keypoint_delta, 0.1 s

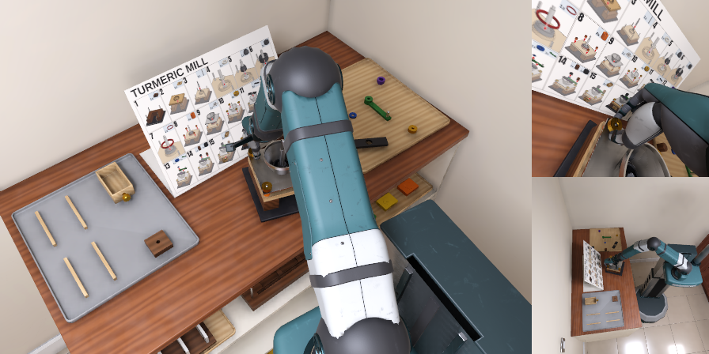R -41 926 819, 1 100 0, -23 0 97, 8, tips 11 30 124, 18 62 126, 7 43 70. Base. Camera 1029, -1 78 62, 100 1 0

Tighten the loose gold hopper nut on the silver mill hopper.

R500500500498499507502499491t506507498i499494498m500500500
